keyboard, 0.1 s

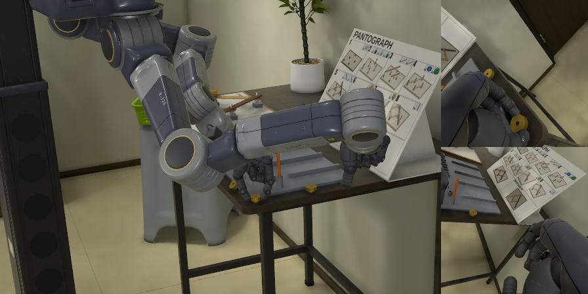R 203 495 1232, -8 95 30, 33 -26 91, 16, tips 18 25 107, 17 68 108, 6 43 74, -10 40 66, -22 39 60. L 38 613 1447, 0 100 0, -100 0 -8, 10, tips 16 -29 124, 15 -63 126, 7 -44 64, -10 -41 57, -22 -41 52. Base. Camera 629, -2 33 94, 100 6 0

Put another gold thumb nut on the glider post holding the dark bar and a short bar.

L> x10 middle 0 -1 -1 ring 0 -1 -1 little 0 -1 -1
